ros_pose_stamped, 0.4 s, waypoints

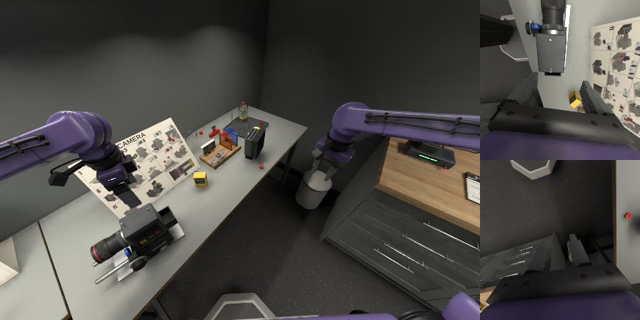R 475 -300 1113, 0 -1 -100, 76 64 -1, 37. L 406 302 1142, 0 0 -100, 87 50 0, 82. Base. Camera 126 -2 1537, 71 -3 -71, -4 -100 0
right_pose: {position: {x: 0.4745, y: -0.2998, z: 1.1135}, orientation: {x: 0.422, y: 0.907, z: -0.005, w: 0.001}}
right_gripper: {position: 0.0375}
left_pose: {position: {x: 0.4058, y: 0.3017, z: 1.1416}, orientation: {x: 0.502, y: 0.865, z: -0.002, w: 0.001}}
left_gripper: {position: 0.0825}
base: {forward: 0.0000, left: 0.0000, turn_left: 0.000}

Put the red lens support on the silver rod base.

right_pose: {position: {x: 0.4775, y: -0.3018, z: 1.1105}, orientation: {x: 0.422, y: 0.907, z: -0.005, w: -0.001}}
left_pose: {position: {x: 0.4106, y: 0.3004, z: 1.1407}, orientation: {x: 0.502, y: 0.865, z: -0.002, w: -0.002}}
base: {forward: 0.0697, left: -0.0039, turn_left: -0.114}
